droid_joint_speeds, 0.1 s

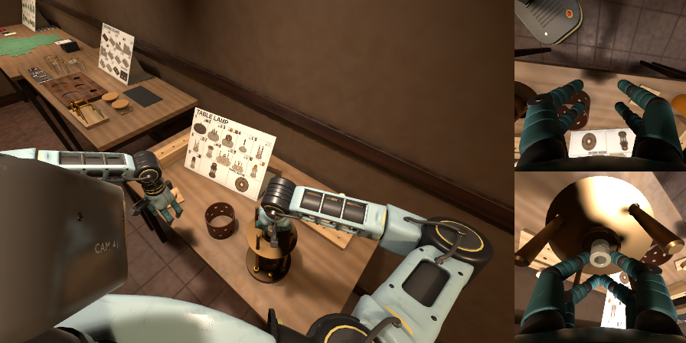R joints 79 59 -92 127 -118 79 164, 434 -187 237, 29 -1 -96, 4 100 0, 20, tips 18 -18 131, 19 19 131, -19 5 127, -19 -6 127. L joints 100 35 -121 98 -86 65 117, 479 157 194, 1 2 -100, 54 84 2, 45, tips 19 31 131, 19 -30 131, -19 -31 131, -19 31 131. Torso joints 788. Base. Camera 55 -135 857, 69 0 -72, 2 -100 2

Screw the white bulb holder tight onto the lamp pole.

[0.03, 0.05, 0.04, 0.02, 0.10, -0.03, -0.17, 0.94, 0.000, -0.060, 0.020, 0.000, 0.100, 0.040, 0.000, 0.050, 0.020, 0.000, -0.050, 0.020, 0.00, 0.00, 0.00, 0.01, 0.00, 0.00, 0.00, 0.59, 0.000, 0.000, 0.000, 0.000, 0.000, 0.000, 0.000, 0.000, 0.000, 0.000, 0.000, 0.000, 0.000, 0.000, 0.000, 0.00]
